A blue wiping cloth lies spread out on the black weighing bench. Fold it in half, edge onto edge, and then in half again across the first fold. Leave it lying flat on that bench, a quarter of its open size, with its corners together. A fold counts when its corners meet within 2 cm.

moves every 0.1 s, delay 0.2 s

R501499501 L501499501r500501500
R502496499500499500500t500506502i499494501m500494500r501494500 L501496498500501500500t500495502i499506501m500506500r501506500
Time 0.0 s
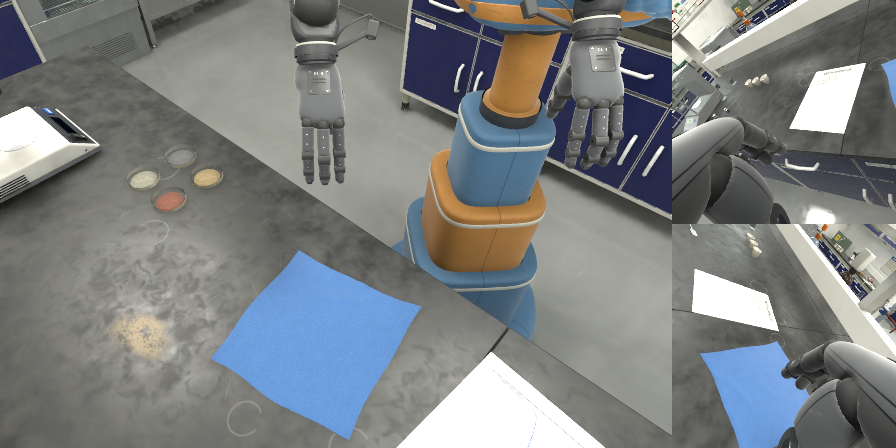C548 R493626404500600500504500400096t517487622i529606624m506607625r482607621e476557501 L584616401500600500496500600096t517513622i529394623m506393625r482393621e658583448

R503491496500497500500t500511502i499489501m500488500r501488500 L501492494500502500500t500489502i499511501m500512500r501512500
R505484490500494500500t500512501i499489501m500488500r501488500 L500486487500503500500i499511501m500512500r501512500
R506477485500492500500t500512500i499488500m500488500r501489500 L500480481500505500500t500489500i499512500m500512500r501512500
R508471481500489500500t500510500i499488500m500488500r501488500 L499475476500507500500t500490500i499512500m500512500r501512500
R509468478500486500500t500511500i499489500m500488500r501488500 L500472471500509500500t500490500i499511500m500512500r501512500
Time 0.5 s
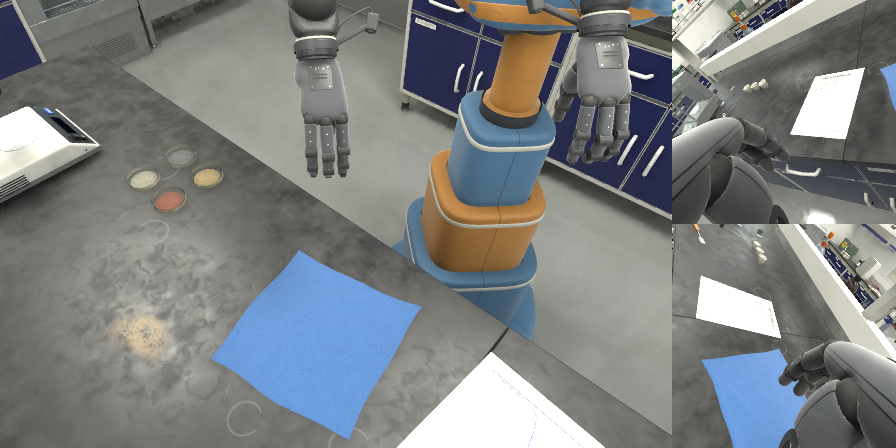C548 R494622401500600500511500401079t517499624i528594625m506595625r483595621e473556498 L583612397500600500500500600081t517502624i528406625m506405625r483405621e657582445

R510466477500484500500t500506500i500499500m500499500r501494500 L500470470500510501500t500489500i499511500m500512500r501512500
R510466478500483500500t501518499i500493500m500497500r500496500 L499470471500510501500t500489500i499511500m500512500r501512500e502485472
R509467478500483500500t500502500i500496500m500496500r500497500 L499471472499510500500t500490500i500505500m500505500r500505500
R509468479500483500500t500501500m500495500 L500471472499510500500t500492500i500505500m500505500r500505500
R509468479500483499500t500503500i500497500m500498500 L500471473500510500500t500497499i500504499r500502500
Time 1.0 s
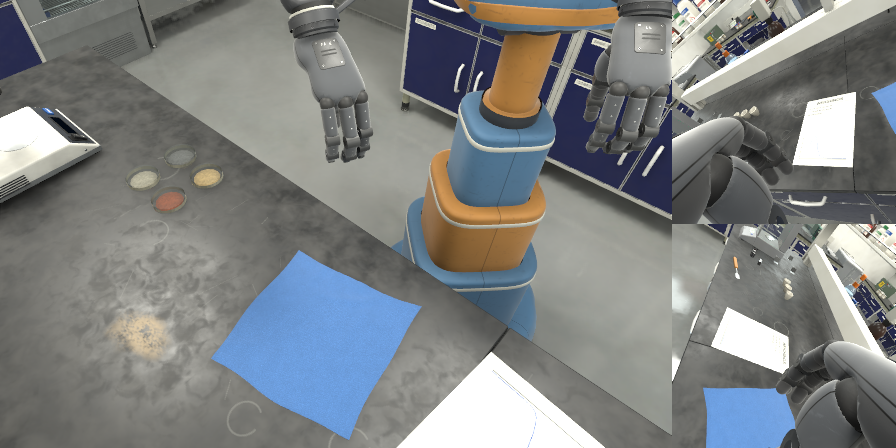C548 R498605388500600500539501408051t517516624i527582625m506585625r484582621e458544481 L582597381500600500517500598046t517486624i526424625m506423625r485424621e657575432

R509468479500484499500t500499500i500500499m500499500 L500472473500511500500t501486497i499512498m500507499
R508467478499484500500i500501500m500499500 L499472473500511501500t500498500i500501500m500501500
R508467479499484500500 L500471472500510501500t500490498i500504499m500503499
R509466479500483499500 L500470471500510500500t499505501i500495501m500498500
R510465478500483499500 L500470471499510500500
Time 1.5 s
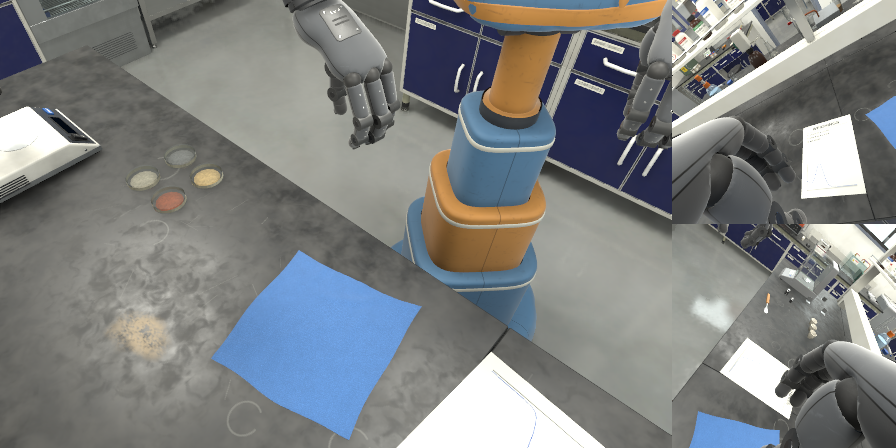C548 R502588375499600500566501425049t517515624i527580625m506581625r484580621e452531462 L581582365500600500537500593029t517476623i526431624m506428624r485427621e656566419

R510467478500485500500 L499471472499509501500
R509470480500488500500 L500474475500507501500
R507476485499491500500 L500479481500505500500
R505482491499495500500 L500484488499503500500
R503489496500497500500 L501490494499502500500
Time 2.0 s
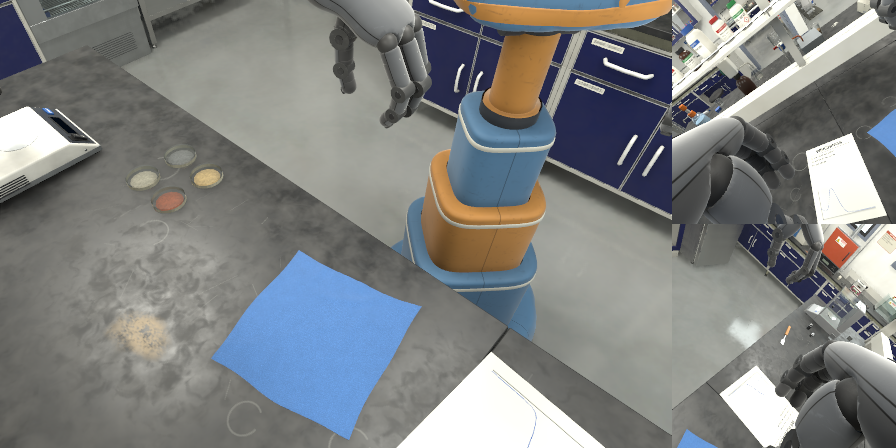C548 R506571363500600500584500446050t517514624i527580625m506580625r484580621e457537445 L580568349500600501552500586035t517479623i526428625m506427624r485427621e653553408

R502495499
hold
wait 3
R501498502
R502497503 L502498503
hold
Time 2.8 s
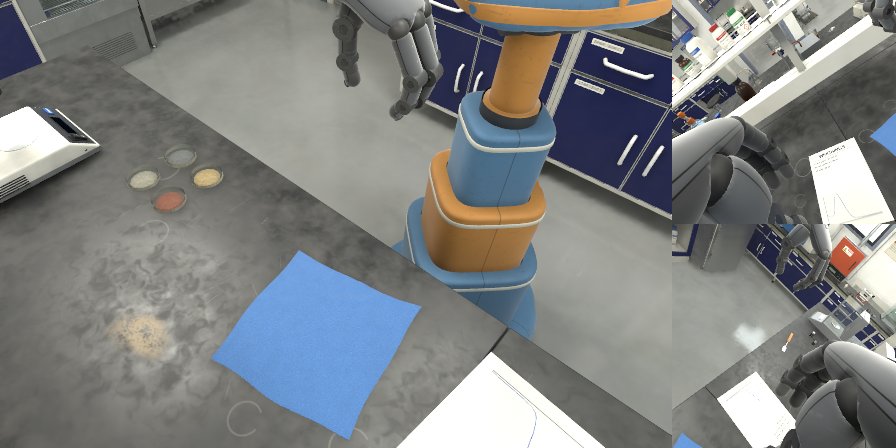C548 R507568361500600500586500449050t517514624i527580625m506580625r484580621e459538440 L580565346500600500554500584035t517479623i526428625m506427624r485427621e652550405

L502498502
hold
hold
R501499501
R501501502 L501502502
R501505502e501509499 L501505502e500505499
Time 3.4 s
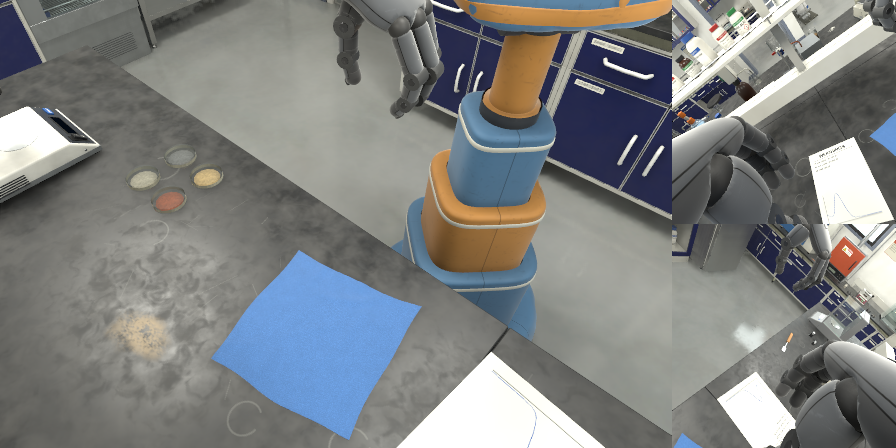C548 R507567361500600500586500449050t517514624i527580625m506580625r484580621e459537440 L580564346500600500554500584035t517479623i526428625m506427624r485427621e653550405

R501508502e502514498 L502509501e499510499
R502512501e501516498 L502511501e498514499
R501514501e501516498 L501513501e497516500
R501517502e501519499 L501517502e497519500
R501519502e501521499 L501520502e498521501
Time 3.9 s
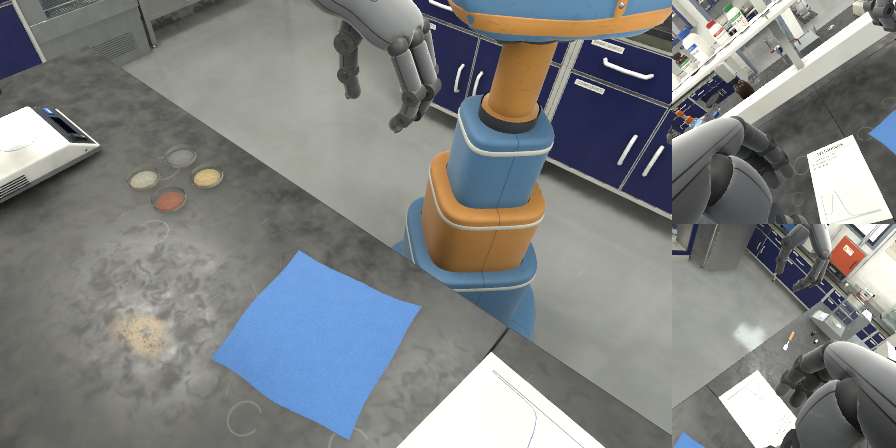C548 R507573361500600500586500449050t517514624i527580625m506580625r484580621e459542440 L580570346500600500554500584035t517479623i526428625m506427624r485427621e653554405

R501522501e501522499 L501523502e498523501
R502522501e501522499 L501523501e498523501
R501521502e501522499 L501521501e498522500
R501520502e501522499 L501520501e498521500
R501519501e501521499 L501519502e499521500
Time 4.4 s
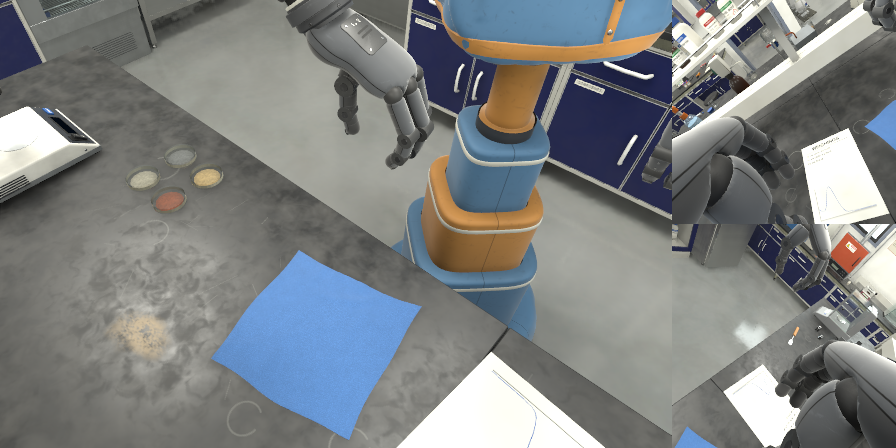C548 R508585361500600500586500449050t517514624i527580625m506580625r484580621e459553440 L580582346500600500554500584035t517479623i526428625m506427624r485427621e652566406

R501516501e500520498 L501517502e499519499
R501517501e500520498 L501517501e499520499
R501518501e500521498 L501518501e498521499
R501520502e500522499 L501520502e498522499
R501520502e500522499 L501521501e499522499
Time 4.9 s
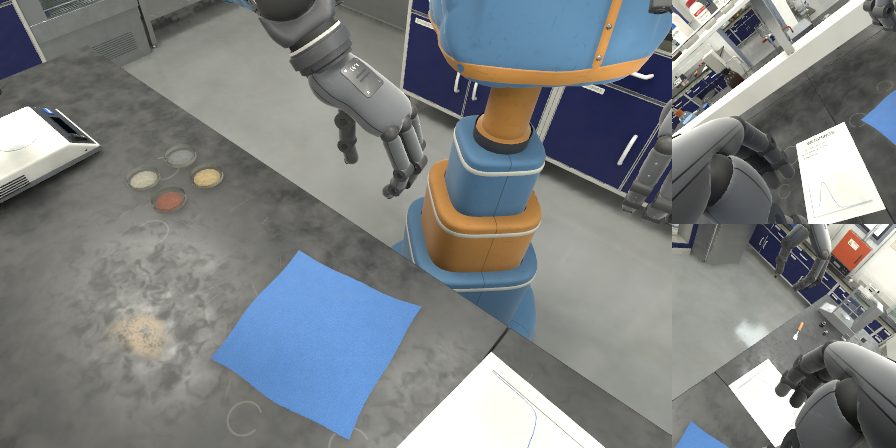C548 R507596361500600500586500449050t517514624i527580625m506580625r484580621e459564440 L580593346500600500554500584035t517479623i526428625m506427624r485427621e652578406

R501519501e500521498 L501519501e499521499
R501519501e501521498 L501519501e499521499
R501519501e500521498 L501519501e499521499
R502519502e500521498 L501519502e499521498
R501518502e500521498 L501518502e499521498
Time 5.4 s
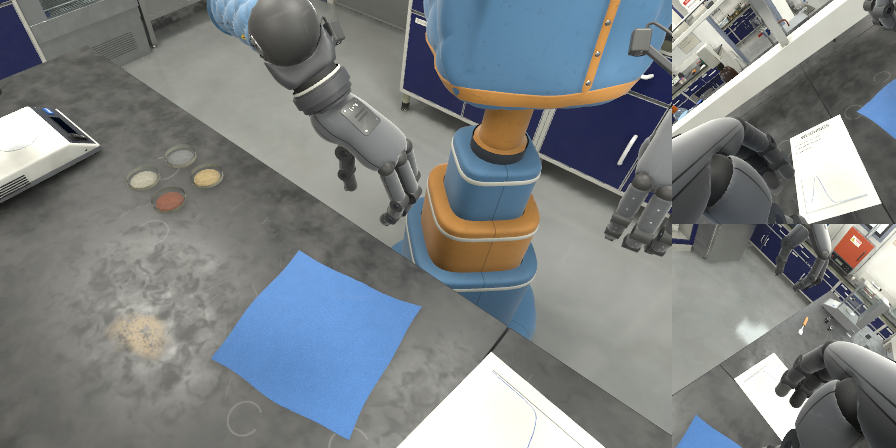C548 R507608361500600500586500449050t517514624i527580625m506580625r484580621e459576440 L580605346500600500554500584035t517479623i526428625m506427624r485427621e651590406

R501520501e500521498 L501519501e499522499
R501520501e500521498 L501519501e498522498
R501519502e500521498 L501519501e499522498
R501519502e500521498 L501520501e499522498
R501519501e500520498 L502520501e499522498
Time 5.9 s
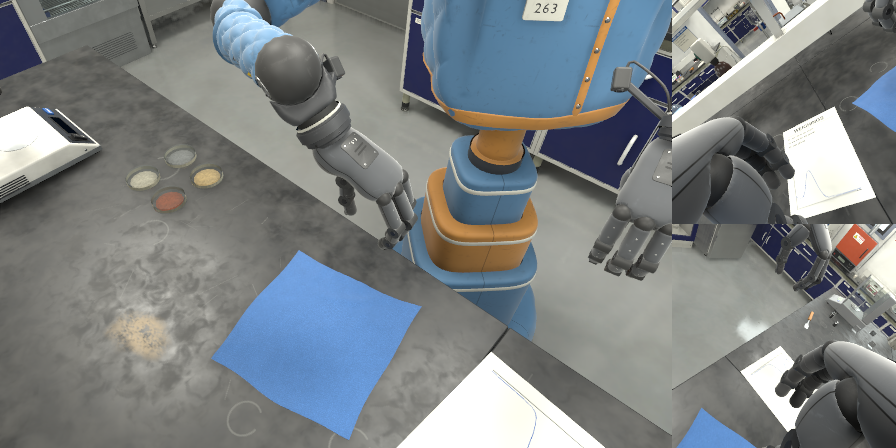C548 R507620361500600500586500449050t517514624i527580625m506580625r484580621e458587440 L580617346500600500554500584035t517479623i526428625m506427624r485427621e651603405

R501518501e500519498 L502519502501500500500e499522498
R501517501e499519498 L501518501e499521497
R501519501e500520498 L500519501e499522497
R501519501e500521498 L501519501e499522498
R501518501e499519498 L501518501e499522498
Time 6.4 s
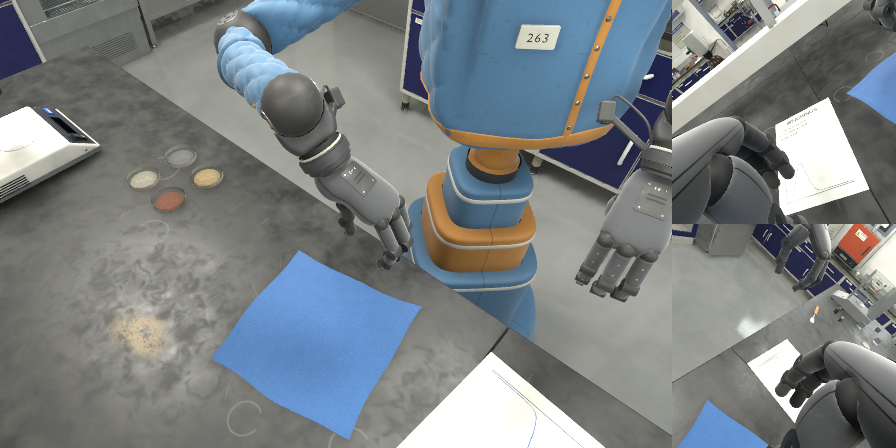C548 R507631361500600500586500449050t517514624i527580625m506580625r484580621e458597440 L580628346500600501554499584035t517479623i526428625m506427624r485427621e651615404

R501518502e499519498 L501518501e499522497
R501519502e499520498 L501519501e500523497
R501519501e499520498 L501519501e500523497
R501520501e499520498 L501520501e500524498
R501519501e499519498 L501519501e499523497
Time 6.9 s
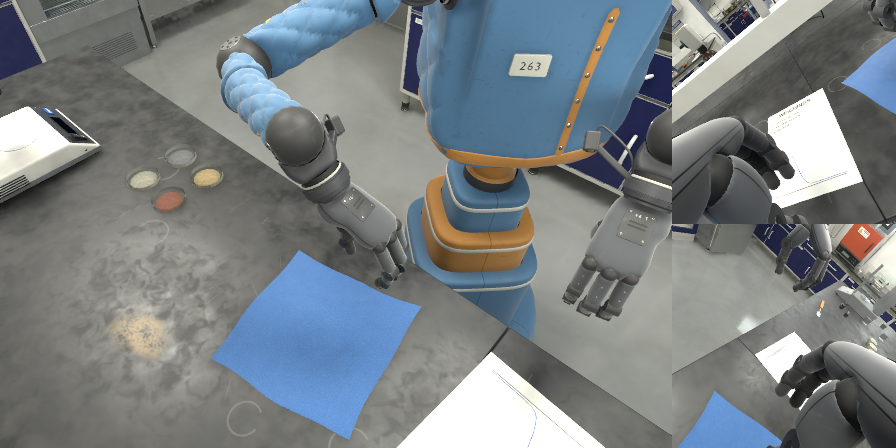C548 R508642361500600500586500449050t517514624i527580625m506580625r484580621e457608440 L580639346500600501554499584035t517479623i526428625m506427624r485427621e650628403

R500519501e499519498 L501519502e499523497
R500519502e499519498 L501519501e499523497
R501518502e499518498 L501519501e499523497
R501517501e499517497 L501518501e499523497
R501517501e498517498 L501517501e499522496
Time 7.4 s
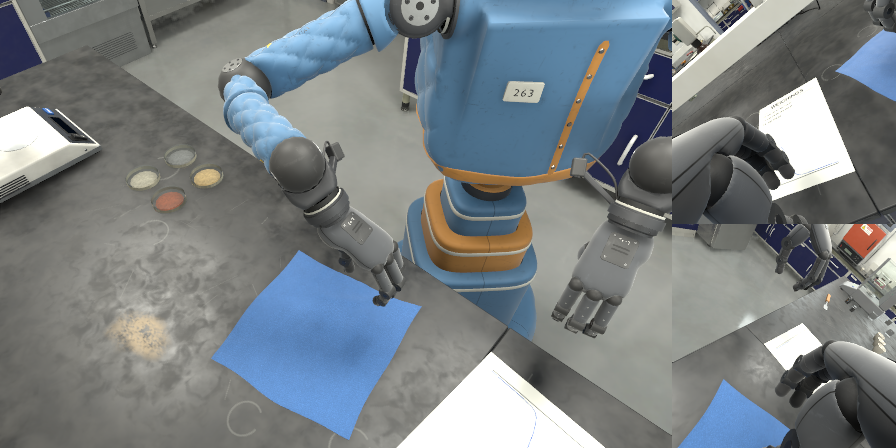C548 R507654361500600500586500449050t517514624i527580625m506580625r484580621e455618440 L580651346500600501554499584035t517479623i526428625m506427624r485427621e650641401

R501518502e498517498 L501518502e499523496
R501517502e498517498 L501517502e499523496
R501515501e498516497 L501514501e498522495
R501512501e498514497 L501511501e497519494
R500508502e499510498 L500508501e498514496
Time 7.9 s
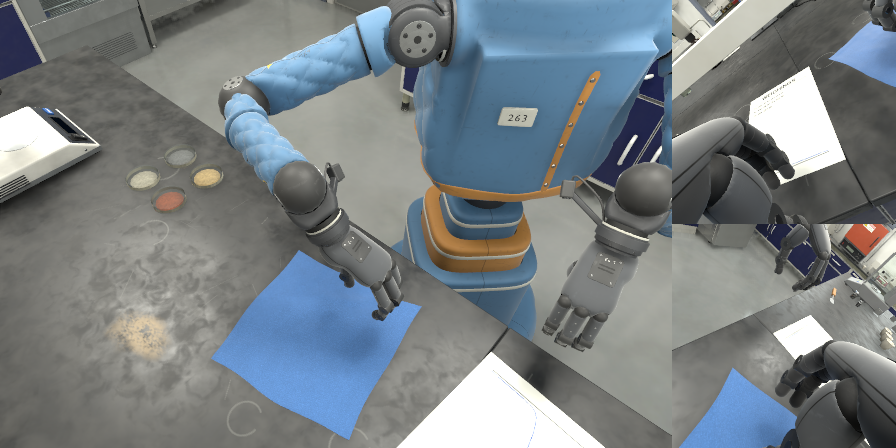C548 R508664361500600500586500449050t517514624i527580625m506580625r484580621e454626439 L580661346500600501554499584035t517479623i526428625m506427624r485427621e650654400

R500504502e500506499 L500504502499500500500e498508499
Re500504499 Le499504500
R501500502
hold
hold
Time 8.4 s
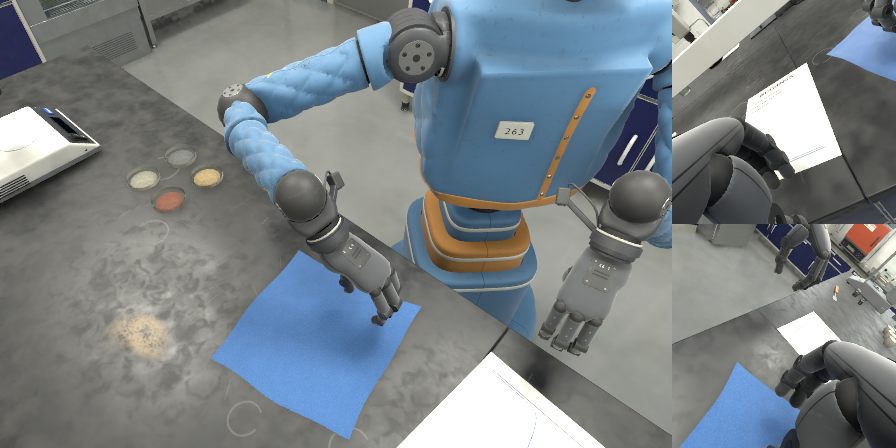C548 R508667361500600500586500449050t517514624i527580625m506580625r484580621e453630439 L580664347500600500554500584035t517479623i526428625m506427624r485427621e649661398

R500500502
R500505502
R501511502
R501516502
R501518503
R501517502499500500500
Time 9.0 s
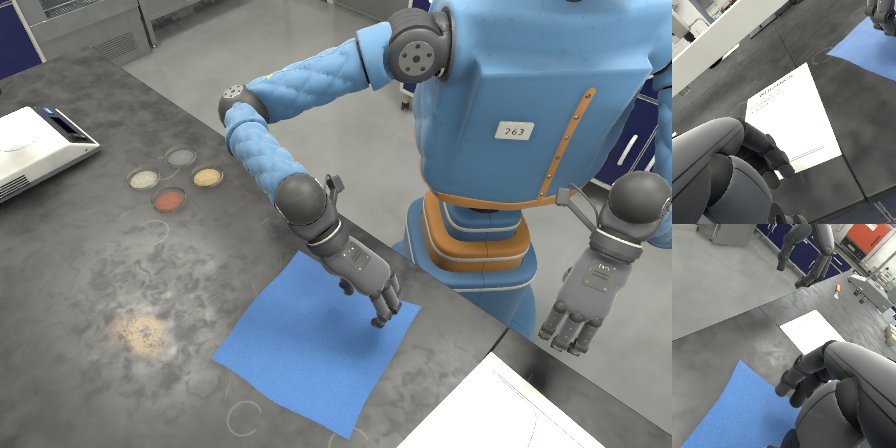C548 R508670362500600500586500449050t517514624i527580625m506580625r484580621e453631440 L580664347500600500554500584035t517479623i526428625m506427624r485427621e649661398

R500515502
R500514502
R501512502
R501506501
hold
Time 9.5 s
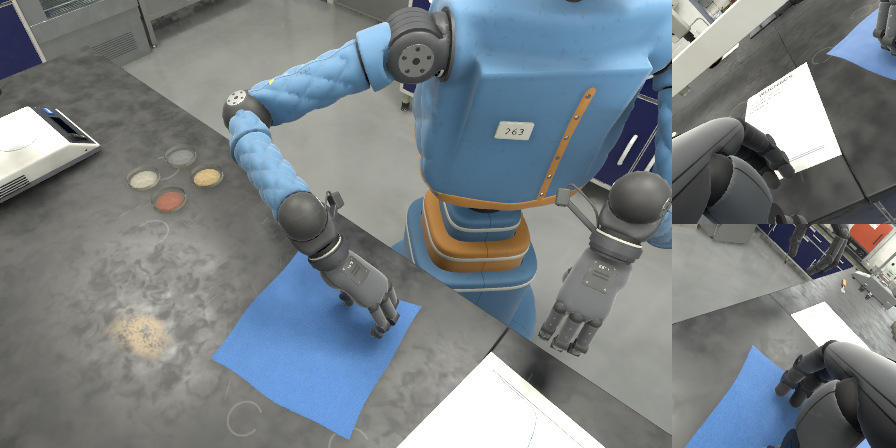C548 R508680362500600500586500449050t517514624i527580625m506580625r484580621e454635441 L580664347500600500554500584035t517479623i526428625m506427624r485427621e649661398

Rt499500500
Ri500499500
R501502501
R506503502
R511503503500501500500
R519504504500502500500t500502500i500501500
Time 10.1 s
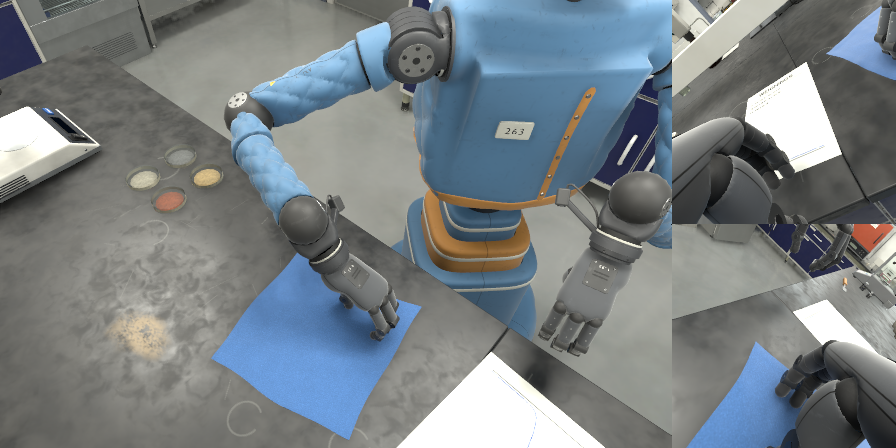C548 R508681362500600500586500449050t517513624i527580625m506580625r484580621e454636441 L580664347500600500554500584035t517479623i526428625m506427624r485427621e649661398

R525504505500502500500
R530504507501502500500i500502500
R532504507501502500500t502503500i500503500
R531504506500502500500t502503500
R528504506500502500500m500501500
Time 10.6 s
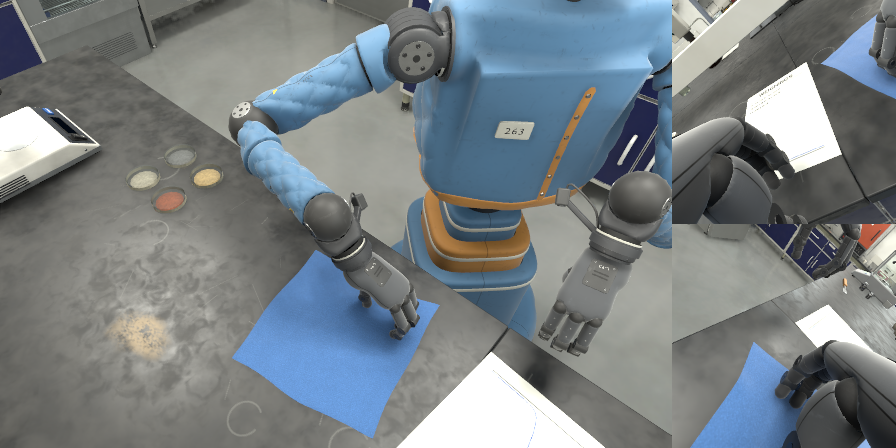C548 R518681363500600499584500446050t515512624i526578624m506580624r484580621e457640439 L580664347500600500554500584035t517479623i526428625m506427624r485427621e649661398

R522504505501502500500t502503500
R516504504t503503500i500502500
R509503504t503503500
R503503503500500500500m500501501
Rt502503500i500502501
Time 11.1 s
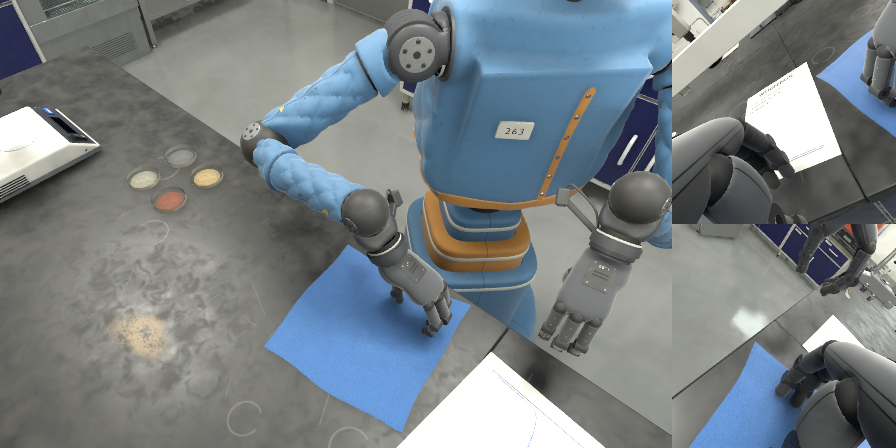C548 R531681364500600499582500443050t516513623i527579624m506580624r484580621e461647434 L580664347500600500554500584035t517479623i526428625m506427624r485427621e649661398

R501504503
Rm500501500
Ri500501500
R501503502t500501500 L500499500
R500498503 L497499500
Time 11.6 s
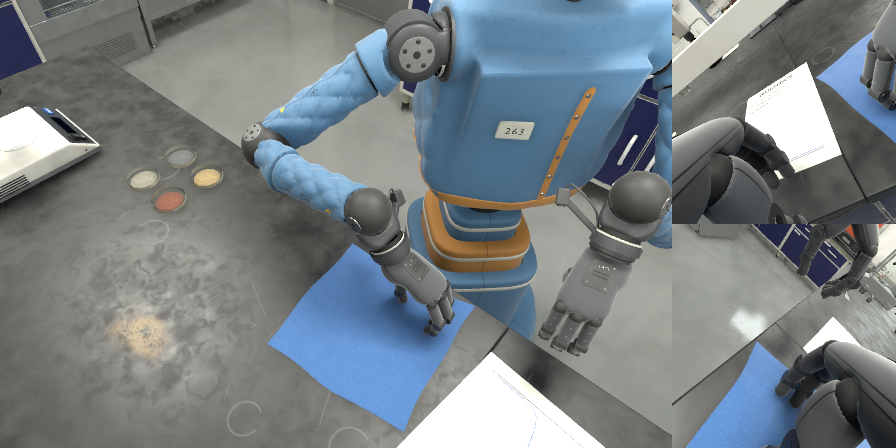C548 R531681364500600499582499443049t518515623i527581625m506580625r484580621e461647434 L580664347500600500554500584035t517479623i526428625m506427624r485427621e649661398

R499491503501498500500t500504500i500498500m500497500r500497500 L493499501e499495496
R496486502500494500500t499505500i500495500m500495500r500495500 L490499501e500492494
R494485502500489500500m500495500r500495500 L489499500e499492493
R491485503500486500500t499503500i500495500m500495500r500495500 L486499500e497490492
R488485503500484500500t500505500m500498500 L483499500e497488491
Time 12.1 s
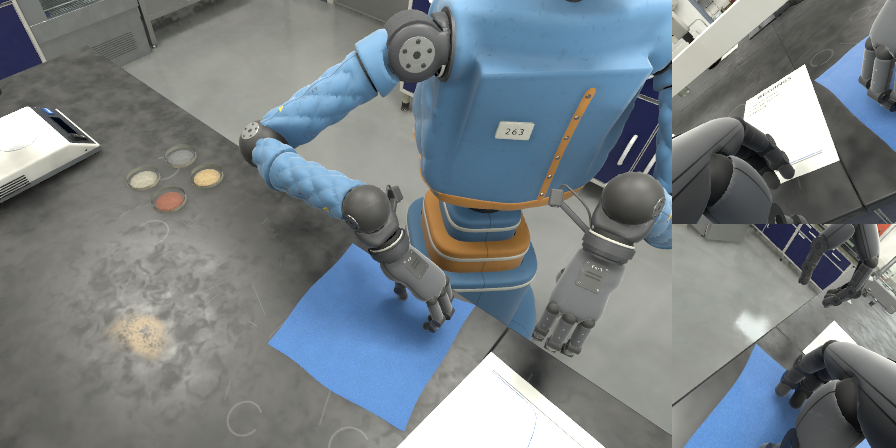C548 R530678365500600500585500447044t518518623i526579625m506578625r485578621e461645433 L577665346501600500554500584035t517479623i526428625m506427624r485427621e648659397

R485486504500483501500t501519496i499489498m500495499 L481499500500501501500e495485490
R484488504500482501500t500502500i500497500m500499500 L479500500e494485490
R483489504500482500500t500495501i500501500 L478499500e491484490
R482490505500483500500i500504501 L477499500e489484491
R482491505500483500500 L477499500e488483491
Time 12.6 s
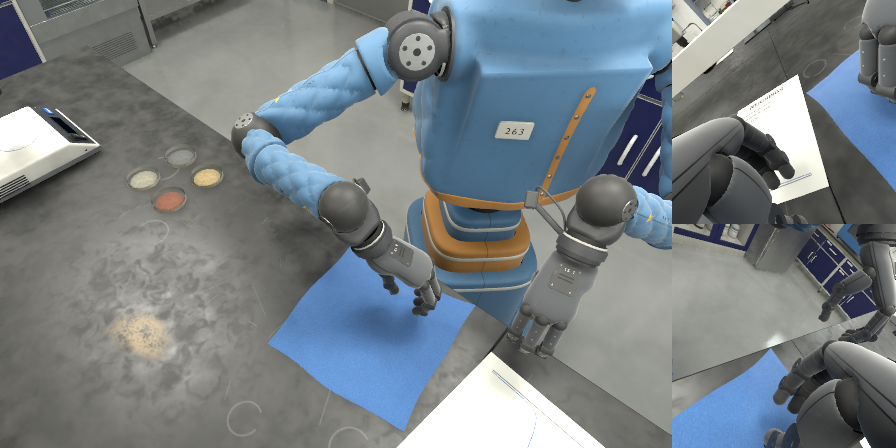C548 R523671366499600499597500475023t517531622i526569624m506572624r485573621e458640431 L567665346500600500555500584035t517479623i526427625m506427624r485427621e646652391

R481492505500483500500t500498500 L477499500e487482492
R480494504501483500500 L477500499500501500500e486482493
R480495504500483501500 L477500499e485482494
R481496505500483501500 L478500499e485482495
R481496505500483501500 L478500500e485482496
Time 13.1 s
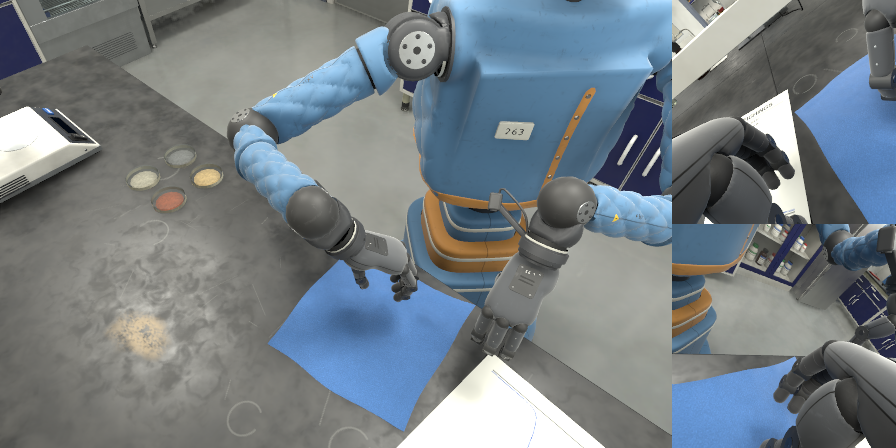C548 R512667368501600499600499508036t517521624i526573625m506573624r485573621e457636430 L553665346500600500555499583035t517479623i526427625m506427624r485427621e638642387

R481498505500483501500 L479501501499501501500e485483498
R481499505501483500500e501495493 L480501500e485484499
R482499505501483500500e499491493 L482501500e485484499
R483500504500483501500e499491493 L484502500e485486500
R484501504500483501500e500492493 L486502500e486489502
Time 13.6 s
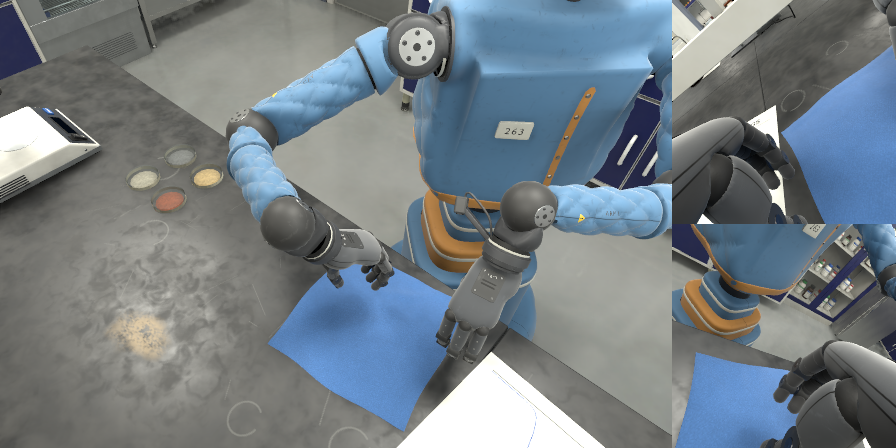C548 R501666371501600500592500540036t517520624i526573625m506573624r485573621e457634427 L541667345500600500556500583035t517479623i526427625m506427624r485427621e630632385

R485502504500483501500e500493493 L488502500e487492503
R487503504500483501500e501494493 L490503501e489493503
R489503503500483500500e502495492 L492503500e491494502
R492504502500485500500e502496493 L495502501e493495502
R495505502499487501500e502497493 L497502501e496496501
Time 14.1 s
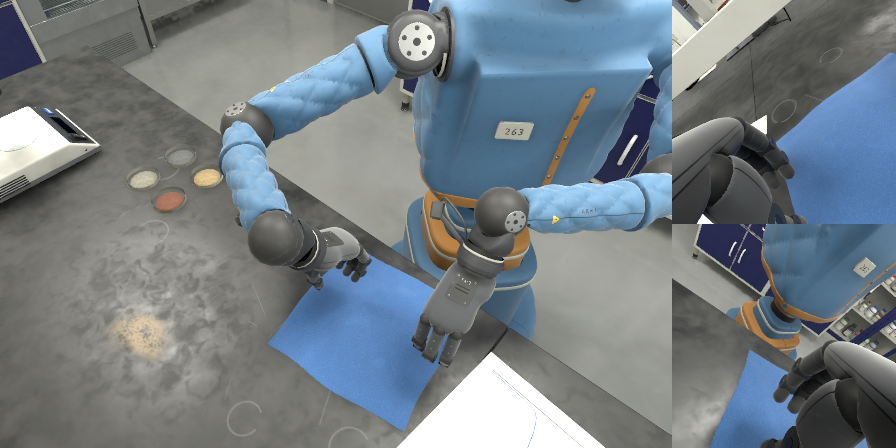C548 R492668373500600500573500568036t517520624i526573625m506573624r485573621e457629424 L533669345500600500556500583035t517479623i526427625m506427624r485427621e623627386

R498504502499491501500e502498495 L499502501e497496500
R499503502500494500500e502499496 L500501501e498497500
L501499501500501500500e499499501
L501499502e499499501
hold
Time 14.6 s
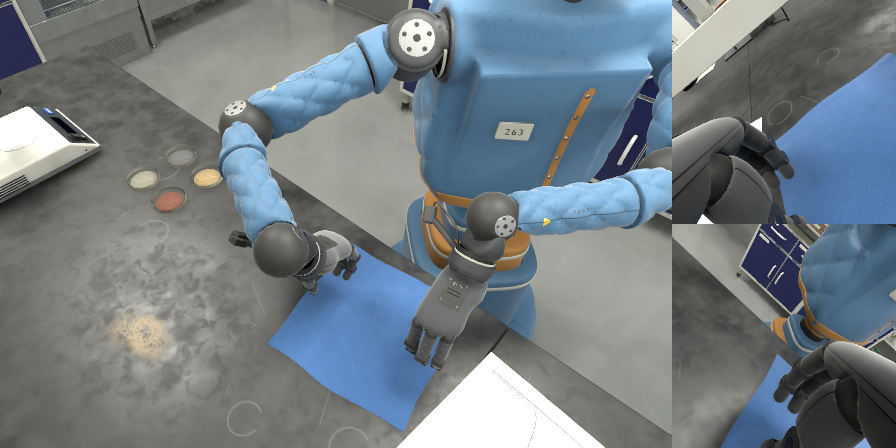C548 R489671373500600500557500582036t517520624i526573625m506573624r485573621e457627422 L531671344500600500556500583035t517479623i526427625m506427624r485427621e621624386

hold
R501503500 L501503500
R501508500e501501497 L501507500e498500501
R501511500e501499497 L501511500e498502501
R501513500e502501497 L501513500e497506503
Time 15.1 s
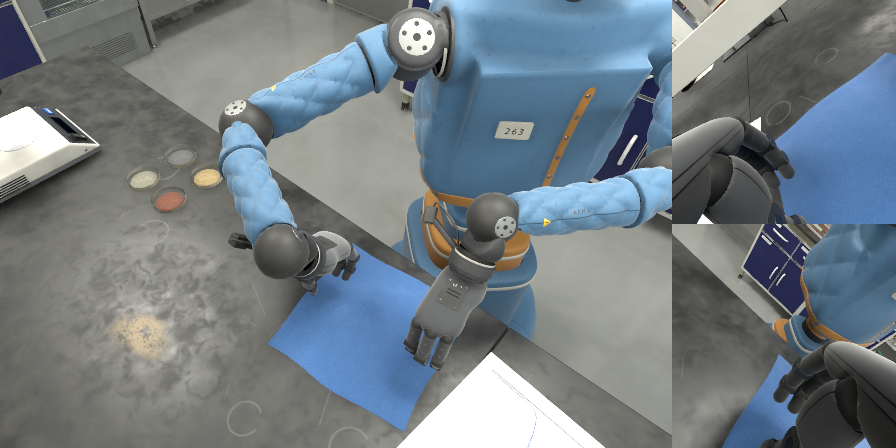C548 R489672373500600500557500582036t517520624i526573625m506573624r485573621e457627422 L531672344500600500557500582035t517479623i526427625m506427624r485427621e621624386

R501513500 L500514501e496508504
R501512500 L501512501e497507503
R501511500 L501511500e497506503
R501510501 L501509500
L501505502
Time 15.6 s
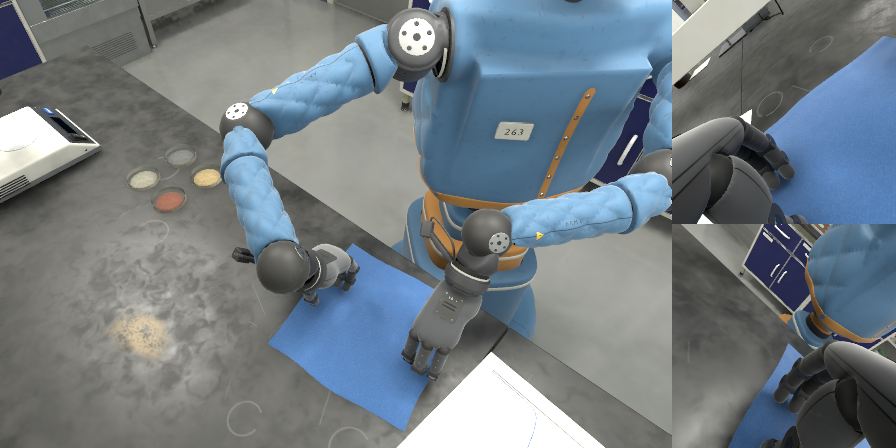C548 R489679372500600500557500582036t517520624i526573625m506573624r485573621e457628421 L531679344500600500557500582035t517479623i526427625m506427624r485427621e621627387

R501505501 Li500499500
Rt500501500
L501504501
Lm500500501
Ri500501500 Lt501501501
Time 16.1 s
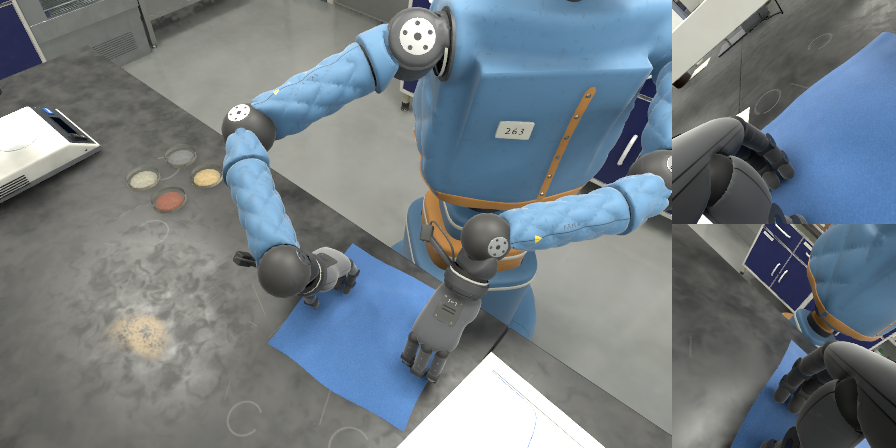C548 R489681372500600500557500582036t517520624i526573625m506573624r485573621e458628421 L531681344500600500557501582035t516479623i526427624m506427624r485427621e620627387

Rt500503500i500498500m500498500r500497500 L501505501500500500500t501498501i500501501m500502501r500503500
Rt500509500i499492500m500492500r501491500 Lt501492500i499507500m500507500r501509500
Rt500512500i499489500m500488500r501489500 L502505502t501491500i499509500m500508500
Rt500507499i500497500m500499500r500496500 Lt502484497i499507498m500504499
Rt502521494i499490497m500495498r500496500 Lt504470491i499513496m500507498r500504500
Rt504534487i499483494m500491497r500496500 L502505499499500501500t506460484i499518493m500510496r500504500
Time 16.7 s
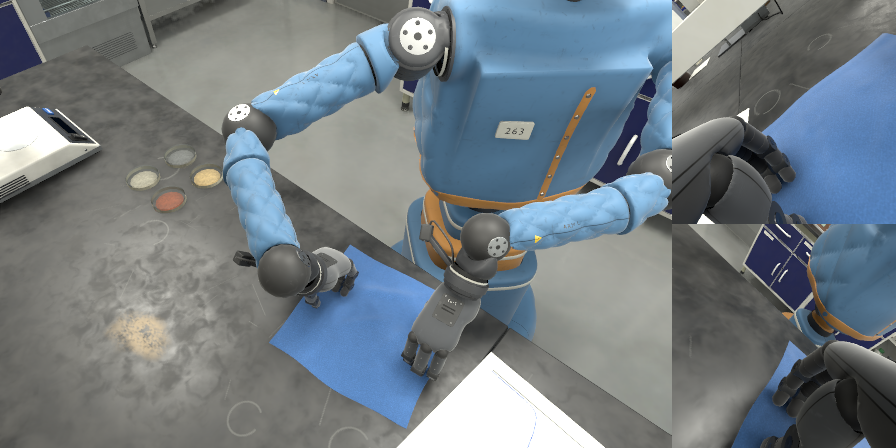C548 R489681372500600499557501582025t516524624i525567625m506566625r486566621e458628421 L531681344500600500557500582028t516478624i525433625m506433625r486434621e620627388

Rt505534485i498481493m500489496 L501504499
Rt503521490i499488496m500493498 L502502501t503481491i499512496m500506499r500503500
Ri499487495m500495498r500497500 Lt503481491i499513496m500504499r500503500
Rt503518492i499487496m500495499 Lm500504499r500503500
Rt503515493i499489496r500497500 L502502501t502484493i499513496m500504499r500504500
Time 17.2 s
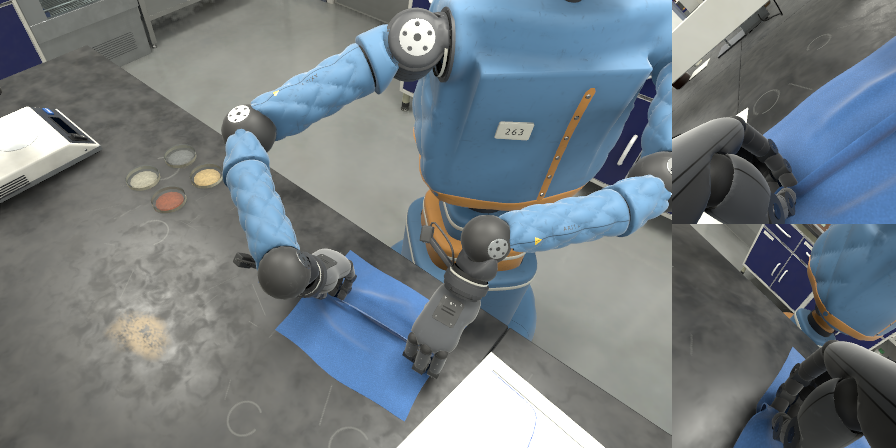C548 R489682372500600500557500582000t517545619i525558622m506558622r486560621e458629421 L530682344499600499557501582000t518455618i525442622m506443621r486439621e621628387

R501498501t502511496i499491498m500496500 L502498501t502488495i499510497m500503500
R501495502t502509497i499492498m500497500r500498500 L502494501t501492497i499508498m500502500
R501493502t501501500i500498500m500503501r500504500 L502493500500500499500t501500500i500502499m500496501r500496500
R501494502499500501500t500485503i501511501m500513501r499509500 L501494501t500516503i501490501m500486502r499487500
Rt500473503i502519501m500518501r498520500 Lt499527504i502482502m500485502r499484500
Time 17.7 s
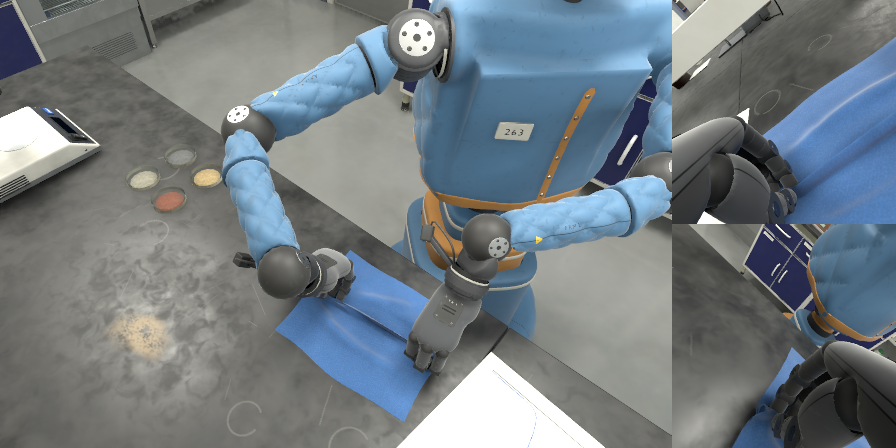C548 R489681372500600500557500582000t517544620i524557623m506557623r487557621e458628421 L531681344499600500557501582000t518455620i525442623m506444623r487444621e621628387

R501498501t499474503i502519501m500515501 Lt499526503i502482501m500484501
Rm500510500r499512500 Lm500490500r499489500
Ri500504500 Li500496500
Rt500498500m500502500
Lr500499500
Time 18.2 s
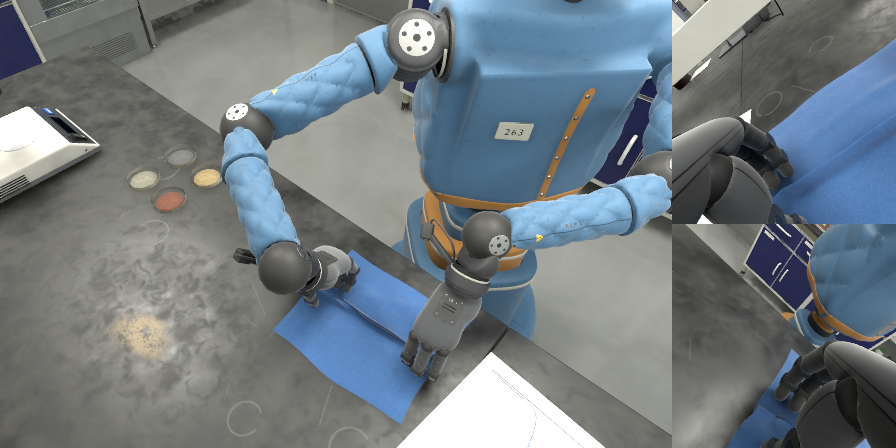C548 R489680372499600499557501582043t516517623i526577624m506576624r485577621e457628422 L531680344499600500557501582042t517483623i526423624m506424624r485425621e621627387

hold
hold
R501502501
R501506501
R501506501
R500505501t500497500i500503500m500503500r500503500
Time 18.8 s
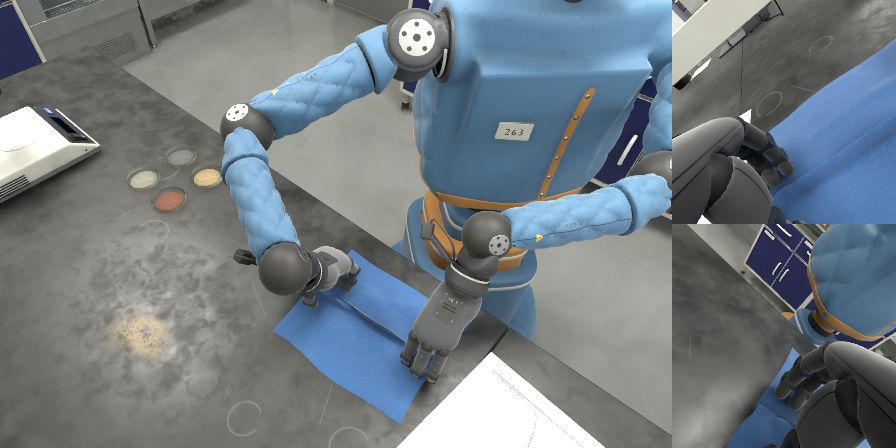C548 R489681372499600499557501582045t516516623i526578624m506578625r485578621e457628421 L531680344499600500557501582045t517484623i526423625m506423624r485422621e621627387

Rt500491500i501510500m500510500r499508500 L501499501
Rt501483500i502517500m500518500r499513500
R501505501t501476499i502522500m500525500r499516500
Rt501478498i502521499m500523499
Rt500490499i502517497m500517499
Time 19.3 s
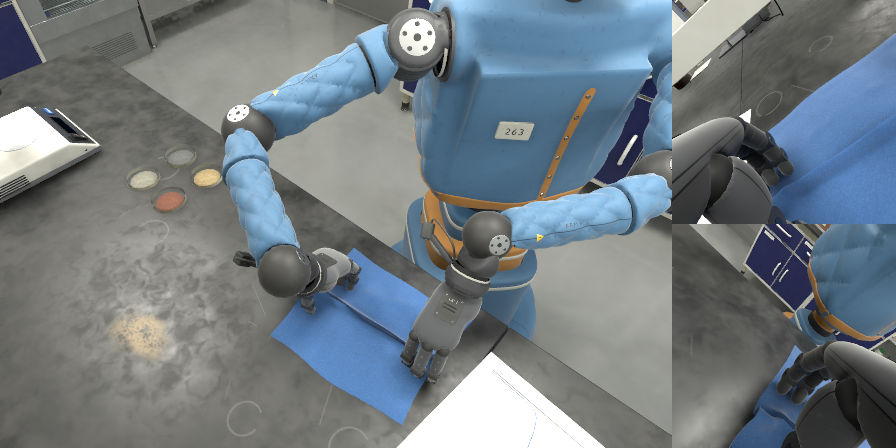C548 R489681372500600500557500582074t517501624i528591625m506592624r484591622e458628421 L531680344499600500557501582045t517484623i526423625m506423624r485422621e621627387

Rt500499500i501510498
Rt500509502i500496501m500497502r500496499
R501503502500500501500t500520503i499484503m500489502
Rt501531502i498477503m500485502
Rt501537500i498477502m500484501
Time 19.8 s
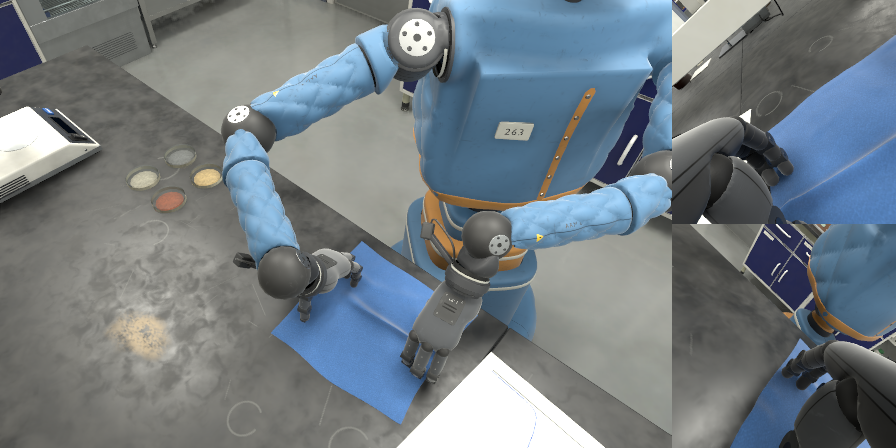C548 R489681372500600500557500582090t517495624i529600624m506604623r483593621e458629421 L531680344499600500557501582045t517484623i526423625m506423624r485422621e621627387

Rt501526499i499485501r500498500
Rt501514498i499486499m500490500r501495500
Rt501508496i499485497m500485499r501489500
Rt500500498i499489498m500489499r501485500
Ri499493500m500492500r501484500
